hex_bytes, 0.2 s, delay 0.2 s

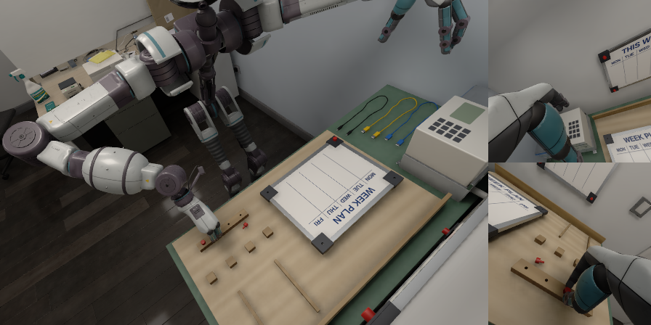R -256 843 407, 0 100 1, 60 0 -80, 0, tips 20 42 153, 24 72 155, 9 54 87. L 357 371 640, 0 100 0, -78 0 62, 119, tips 22 14 152, 30 -130 154, 6 -130 154. Base. Camera 891, -13 76 64, 98 18 0

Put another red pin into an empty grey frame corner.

8017FF79F800800800FFF7F97D980D7F382680D8008007E1800800800800800800000800800800800800800800800800800800800
